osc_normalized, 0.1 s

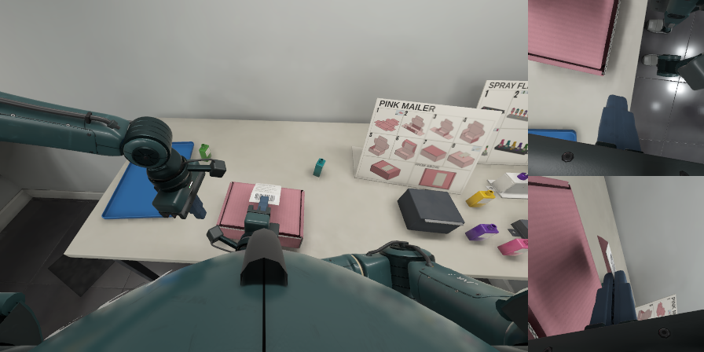R 387 0 157, 95 -14 -26, 26 -3 97, 0. L 342 147 182, -2 -14 -99, -99 15 0, 0. Base. Head 0 50. Camera 106 1 595, 64 0 -77, 0 -100 0

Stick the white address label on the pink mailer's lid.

[-0.006, 0.005, -0.002, -0.003, 0.004, -0.010, 0.99, 0.000, 0.000, 0.000, 0.000, 0.000, 0.000, 1.00, 0.000, 0.000, 0.000, 0.000, 0.000]
